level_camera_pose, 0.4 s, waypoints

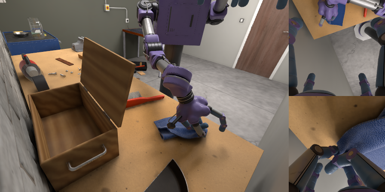R 267 440 421, 53 84 -10, 18 0 98, 3, tips 0 -8 178, -23 0 138, -1 15 180, -72 0 179. L 289 -22 528, 0 100 0, -92 0 39, 195, tips 0 110 179, 110 0 179, 0 -110 179, -110 0 179. Camera 478, 3 54 84, 100 -5 0
R567610355553584490518500598003t500500500i500500500m500500500r500500500 L572494382500600500408500539195t500500500i500500500m500500500r500500500

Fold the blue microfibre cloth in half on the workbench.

R568604368556582493514499599000t500505497m501489494
